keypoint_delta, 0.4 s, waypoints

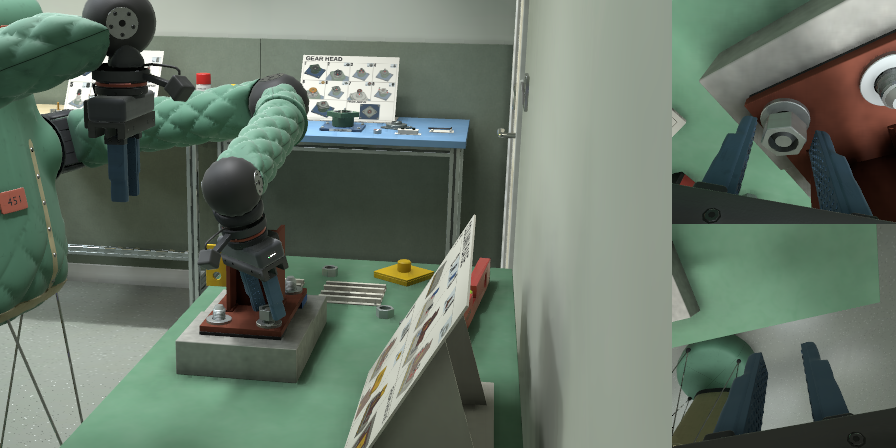R -263 266 1222, 0 100 0, -15 0 -99, 28. L -98 500 1454, 23 95 20, -64 0 77, 43. Camera 602, 0 24 97, 100 -2 0

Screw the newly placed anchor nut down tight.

R500500500 L515500489455499497490499544
